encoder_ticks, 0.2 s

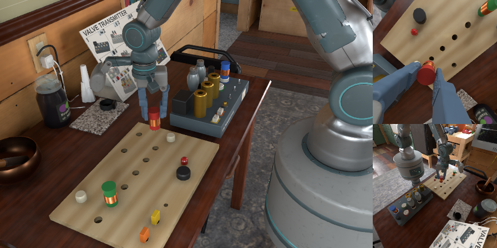R joints -14 34 109 0 37 61, 535 127 147, 1 0 -100, 73 68 1, 32. Torso joints 184. Camera -32 693 696, 48 -64 -59, -80 -60 0
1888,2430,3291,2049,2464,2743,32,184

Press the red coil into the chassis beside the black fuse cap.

1933,2381,3274,2050,2533,2697,0,184
